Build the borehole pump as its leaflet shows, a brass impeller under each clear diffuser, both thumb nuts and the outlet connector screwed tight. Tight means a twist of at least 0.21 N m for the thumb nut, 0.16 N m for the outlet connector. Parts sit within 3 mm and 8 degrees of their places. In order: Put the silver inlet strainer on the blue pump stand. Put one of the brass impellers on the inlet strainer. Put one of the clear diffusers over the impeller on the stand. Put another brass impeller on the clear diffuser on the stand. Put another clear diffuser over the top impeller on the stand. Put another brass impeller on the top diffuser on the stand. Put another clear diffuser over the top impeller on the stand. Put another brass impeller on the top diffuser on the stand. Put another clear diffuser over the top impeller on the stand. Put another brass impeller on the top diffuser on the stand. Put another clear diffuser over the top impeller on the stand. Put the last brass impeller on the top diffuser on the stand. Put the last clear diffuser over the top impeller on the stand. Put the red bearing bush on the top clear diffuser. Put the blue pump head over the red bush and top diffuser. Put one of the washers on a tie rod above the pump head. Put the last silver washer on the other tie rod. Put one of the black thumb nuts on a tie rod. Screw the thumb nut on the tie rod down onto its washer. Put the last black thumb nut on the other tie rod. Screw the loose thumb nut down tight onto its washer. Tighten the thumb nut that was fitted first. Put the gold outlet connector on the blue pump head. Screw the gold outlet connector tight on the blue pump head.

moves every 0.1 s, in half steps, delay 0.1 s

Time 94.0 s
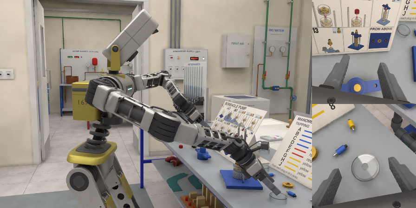C507 R607604484571570487482500402082e507544460 L571577606572569495493500400050e503516674

L496480601502506501500e386532557
L495482596502506501500
L499484577
L500490550500502500500
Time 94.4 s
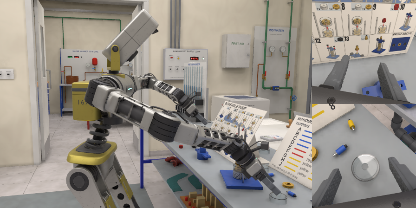C507 R607604484571570487482500402082e507544460 L570573627571570492488500401050e480522684

L501496527500502500500
L499498510
hold
L500500500
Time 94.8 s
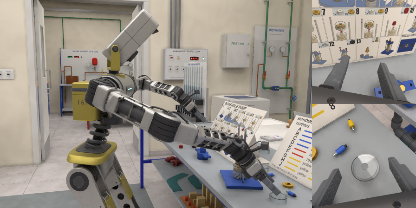C507 R607604484571570487482500402082e507544460 L570572632571570491487500401050e477523685

hold
R504502499
R513508499
R519518499
R521528498
